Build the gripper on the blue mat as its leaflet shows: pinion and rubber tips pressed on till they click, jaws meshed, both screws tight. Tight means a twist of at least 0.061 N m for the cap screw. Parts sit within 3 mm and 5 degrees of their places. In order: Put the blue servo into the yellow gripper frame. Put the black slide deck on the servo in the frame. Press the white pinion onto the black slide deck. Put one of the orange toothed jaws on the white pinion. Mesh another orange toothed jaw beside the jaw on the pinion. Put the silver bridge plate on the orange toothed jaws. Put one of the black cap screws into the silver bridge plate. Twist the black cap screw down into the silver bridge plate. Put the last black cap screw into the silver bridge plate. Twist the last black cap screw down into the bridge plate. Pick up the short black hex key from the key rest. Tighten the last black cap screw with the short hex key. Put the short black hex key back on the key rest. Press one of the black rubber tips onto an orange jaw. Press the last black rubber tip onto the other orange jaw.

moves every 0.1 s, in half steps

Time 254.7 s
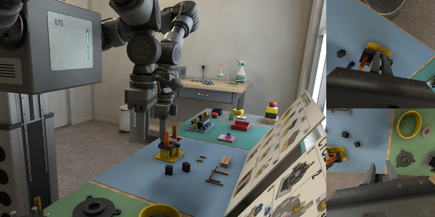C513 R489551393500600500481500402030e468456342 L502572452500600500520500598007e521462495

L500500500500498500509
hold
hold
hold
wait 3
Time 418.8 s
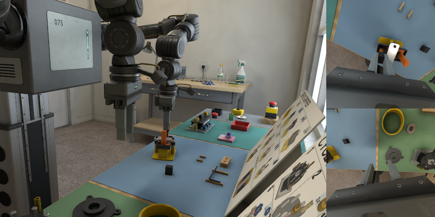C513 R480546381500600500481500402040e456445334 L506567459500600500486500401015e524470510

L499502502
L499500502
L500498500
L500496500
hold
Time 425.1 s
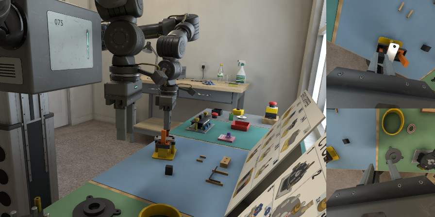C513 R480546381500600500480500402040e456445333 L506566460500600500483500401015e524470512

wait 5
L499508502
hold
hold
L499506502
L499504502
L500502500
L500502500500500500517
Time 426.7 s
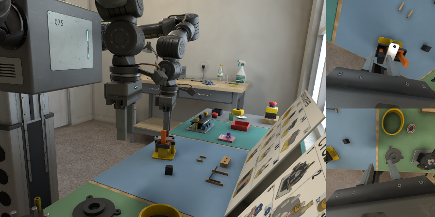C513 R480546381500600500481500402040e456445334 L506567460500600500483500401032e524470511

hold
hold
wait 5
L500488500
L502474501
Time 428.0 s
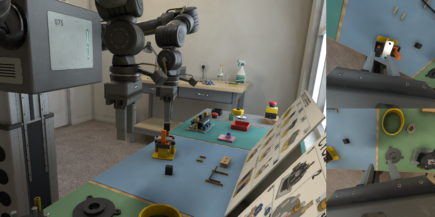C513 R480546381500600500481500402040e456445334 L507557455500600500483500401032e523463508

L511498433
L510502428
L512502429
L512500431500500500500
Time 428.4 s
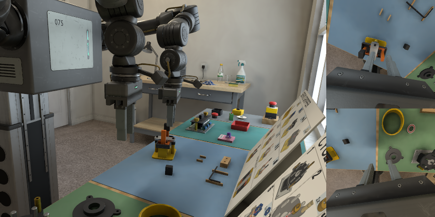C513 R480546380500600500480500402040e456445334 L509558443500600500483500401032e522464499

L511504433
L507510431
L504522434500502500500e483512437
L498532438
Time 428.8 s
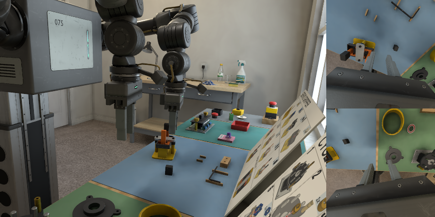C513 R480546380500600500481500402040e456445334 L510560431500600501482501402032e519466487

L492542442
L487544443498502499500
L488546445
L491544449498504499500
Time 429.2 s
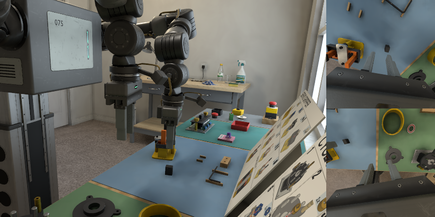C513 R480546381500600500481500402040e456445334 L508569420500600500481500402032e516472476

L494550458
L495552470
L498546484
L500532494
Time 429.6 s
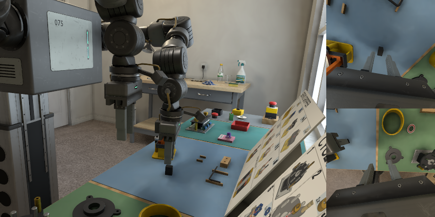C513 R480546380500600500481500402040e456445334 L508578414500600500480500402032e513480469

L503520499
L500514500
L500508500
L500504500
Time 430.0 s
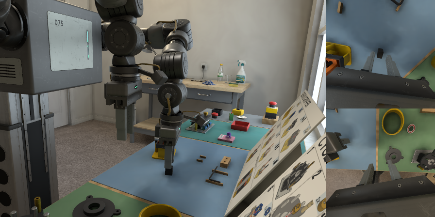C513 R480546380500600500481500402040e456445334 L508581414500600500480500402032e512482468

L500502500
hold
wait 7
L499506502
L498512504
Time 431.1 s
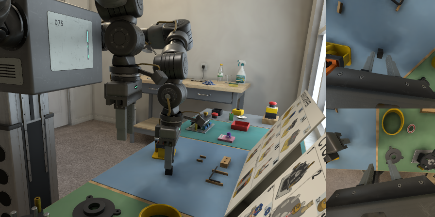C513 R480546380500600500480500402040e456445333 L508581414500600500480500402032e512482468

L500522504
L500524504
L501522503
L502514501
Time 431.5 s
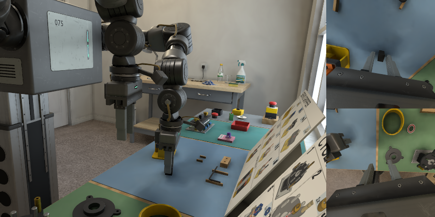C513 R480546380500600500481500402040e456445333 L508585415500600500480500402032e513486468

L500508500
L500506500
hold
hold
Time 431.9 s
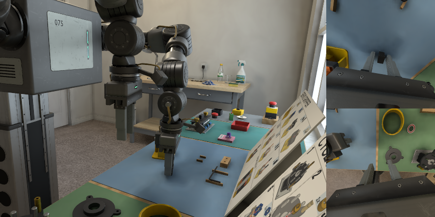C513 R480546380500600500481500402040e456445333 L508587415500600500480500402032e512487468

hold
L498500499500500500468
hold
hold
hold
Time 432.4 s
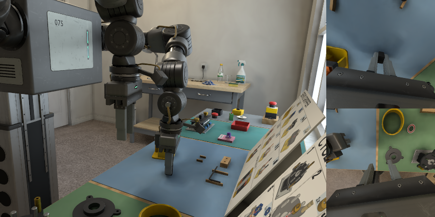C513 R480546380500600500481500402040e456445333 L508587415500600500480500402016e512487468

hold
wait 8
L500486500
L500470500
L500450500
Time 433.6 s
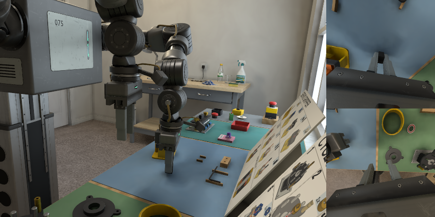C513 R480546380500600500481500402040e456445333 L508584415500600500480500402015e513485468

L502436501
L504426502
L504426506e502440512
L498432514
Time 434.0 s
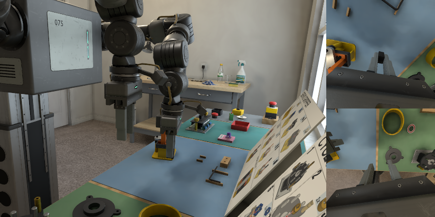C513 R480546380500600500481500402040e456445333 L508571415500600499480500402015e513476470

L494438526
L489448543
L488454556502498501500
L487458562
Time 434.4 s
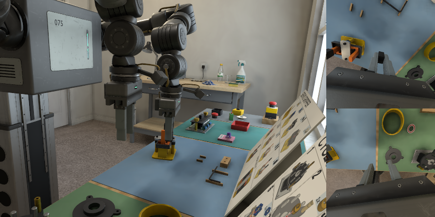C513 R480546380500600500480500402040e456445333 L507561422500600500480500402015e516467478

L489460563502498501500
L488468564500498500500
L486480566
L486496566
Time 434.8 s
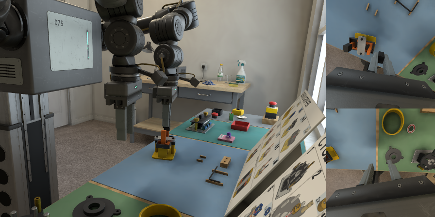C513 R480546380500600500480500402040e456445333 L504554434501600500482500402015e519462489

L489510563
L493520543
L495520522
L498516506
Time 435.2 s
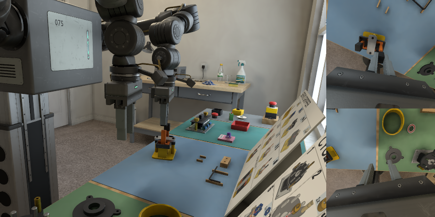C513 R480546381500600500480500402040e456445333 L503557443500600500482500402015e521464496

L498514499
L501510498
L501506498
hold
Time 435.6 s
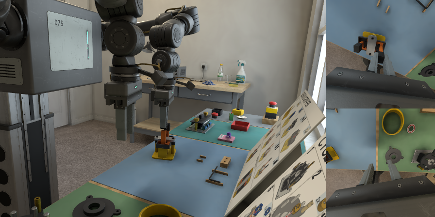C513 R480546380500600500480500402040e456445333 L503559443500600500482500402015e521466496

L500502500
hold
hold
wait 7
L500502500
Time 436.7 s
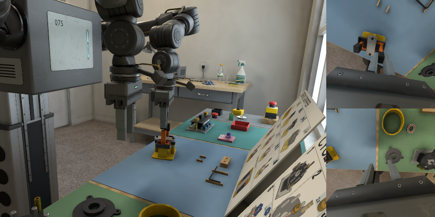C513 R480546381500600500481500402040e456445333 L503559443500600500482500402015e521466496

L500504500
L498506499
hold
L498504499
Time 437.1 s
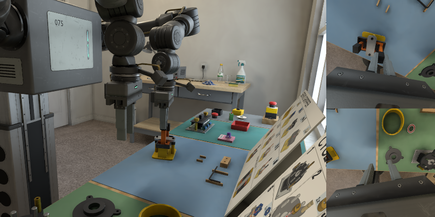C513 R480546380500600500480500402040e456445333 L503560443500600500482500402015e521467495

L500502500
hold
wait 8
L500502500
hold
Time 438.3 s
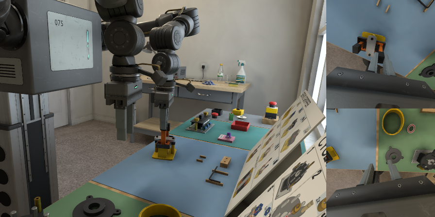C513 R480546380500600500481500402040e456445333 L503561443500600500482500402015e522467495

L502502501
L502502501
hold
hold
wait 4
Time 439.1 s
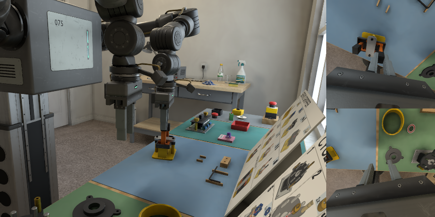C513 R480546380500600500481500402040e456445333 L503561443500600500482500402015e522467495

hold
hold
L498500499
hold
L498502499
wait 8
L500502500
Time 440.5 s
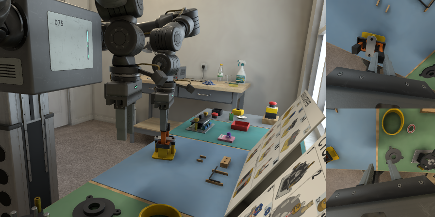C513 R480546380500600500481500402040e456445333 L503561443500600500482500402015e522467495

L500504500
L500506500
L499508502
L497508501
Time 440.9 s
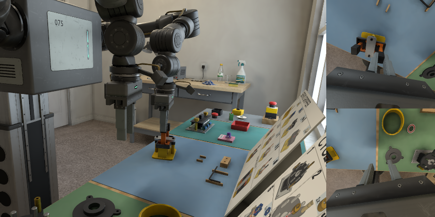C513 R480546380500600500481500402040e456445333 L503563443500600500482500402015e522468495

L497508501
L500508500
L500510500
L502510501
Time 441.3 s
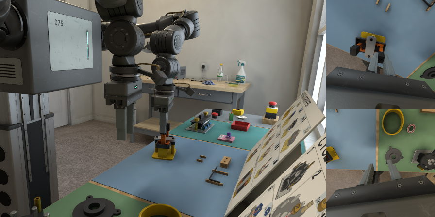C513 R480546380500600500481500402040e456445333 L503564443500600500482500402015e522469495

L502510501e498498495
L502508501e498500495
L500508500
L500508500500498500500
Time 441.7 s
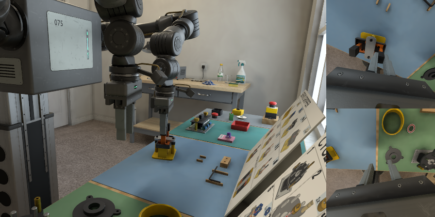C513 R479546380500600500481500402040e456445333 L503565443500600500482500402015e522469494

L500510500
hold
hold
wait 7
L500506500
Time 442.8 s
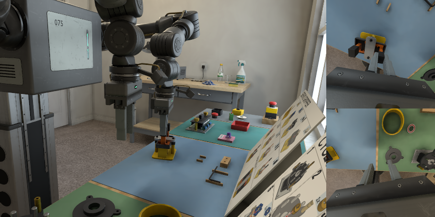C513 R480546381500600500481500402040e456445333 L503566443500600500482500402015e522470494

hold
L497508501
L497508501
L497510501
